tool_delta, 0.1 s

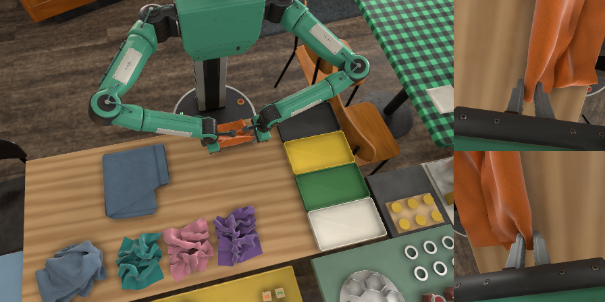R -13 1249 579, 12 99 10, 24 7 -97, 13. L 162 1249 626, -21 98 1, -24 -7 97, 16. Base. Camera 1293, 3 91 41, 100 -3 0

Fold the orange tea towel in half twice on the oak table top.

R501513502497501500496 L499486501503500501495 B500500500
